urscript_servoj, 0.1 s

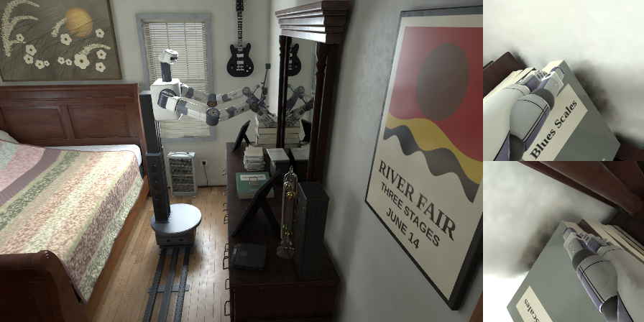R joints 69 14 -56 55 -113 48 -66, 794 7 1211, 31 93 -20, 57 -35 -75, 30, tips 55 104 74, 27 143 97, 4 155 99, -18 148 94, -40 125 83. L joints 61 22 -30 56 68 -62 92, 793 159 1212, 30 -93 -19, -57 -34 75, 31, tips 55 -104 74, 27 -143 97, 5 -156 99, -18 -148 94, -40 -125 83. Torso joints 878. Base. Camera 485 -2307 1852, 4 91 -41, 100 -5 -1
servoj([1.2125, 0.2446, -0.9829, 0.9683, -1.9676, 0.8442, -1.1456]) # right
rq_move(174) # right
set_thumb([0.055, 0.104, 0.074]) # right
set_index([0.027, 0.143, 0.097]) # right
set_middle([0.004, 0.155, 0.099]) # right
set_ring([-0.018, 0.148, 0.094]) # right
set_little([-0.040, 0.125, 0.083]) # right
servoj([1.0633, 0.3924, -0.5254, 0.9716, 1.1825, -1.0892, 1.6001]) # left
rq_move(173) # left
set_thumb([0.055, -0.104, 0.074]) # left
set_index([0.027, -0.143, 0.097]) # left
set_middle([0.005, -0.156, 0.099]) # left
set_ring([-0.018, -0.148, 0.094]) # left
set_little([-0.040, -0.125, 0.083]) # left
set_torso([0.878])
set_base([0.000, 0.000, 0.0000])

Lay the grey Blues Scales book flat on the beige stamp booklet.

servoj([1.2216, 0.1955, -0.9935, 0.9301, -1.9768, 0.8265, -1.1323]) # right
set_thumb([0.056, 0.104, 0.074]) # right
set_middle([0.004, 0.154, 0.101]) # right
set_ring([-0.018, 0.144, 0.098]) # right
set_little([-0.039, 0.123, 0.085]) # right
servoj([1.0644, 0.3627, -0.5363, 0.9700, 1.1661, -1.0755, 1.6240]) # left
rq_move(176) # left
set_index([0.026, -0.142, 0.098]) # left
set_middle([0.005, -0.155, 0.100]) # left
set_ring([-0.018, -0.145, 0.097]) # left
set_little([-0.040, -0.124, 0.085]) # left
set_base([0.000, 0.000, 0.0004])
